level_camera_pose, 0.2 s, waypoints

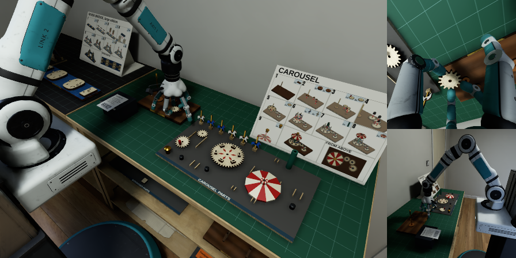R -76 575 807, 1 100 2, 45 -2 89, 39, tips 0 -31 133, 89 -29 145, 16 20 132, -16 22 133, -89 -29 145. Base. Camera 644, 1 65 76, 100 -1 0
R481644452501600502545498589039t500500500i500500500m500500500r500500500l500500500 B500500500

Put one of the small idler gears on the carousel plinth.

R478644466500600503524498597025t500507496m495495496r504493496
